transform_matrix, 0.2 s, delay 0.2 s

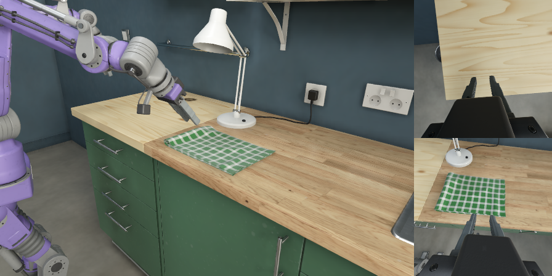R 365 -619 165, 64 0 -77, 0 -100 0, 30. L 494 71 183, 25 0 -97, 0 -100 0, 29. Camera -177 -1205 445, 66 64 -39, 70 -72 0
right matrix: 0.765 0.001 0.644 0.365 0.002 -1.000 -0.001 -0.619 0.644 0.002 -0.765 0.165; gripper: 0.030
left matrix: 0.967 -0.001 0.255 0.494 -0.001 -1.000 -0.002 0.071 0.255 0.002 -0.967 0.183; gripper: 0.029

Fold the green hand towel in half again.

done
